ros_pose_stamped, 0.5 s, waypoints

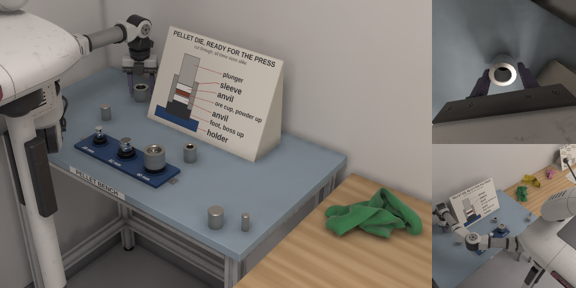R 841 270 36, -1 2 -100, 59 -81 -2, 58. Base. Camera -449 -1058 992, 66 52 -54, 62 -79 0
pose: {position: {x: 0.8413, y: 0.2701, z: 0.0357}, orientation: {x: -0.951, y: -0.310, z: 0.002, w: 0.009}}
gripper: {position: 0.0576}
base: {forward: 0.0000, left: 0.0000, turn_left: 0.000}

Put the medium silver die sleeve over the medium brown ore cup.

pose: {position: {x: 0.8384, y: 0.2693, z: 0.0595}, orientation: {x: -0.951, y: -0.309, z: 0.001, w: 0.009}}
gripper: {position: 0.0405}
base: {forward: -0.0002, left: -0.0003, turn_left: 0.000}
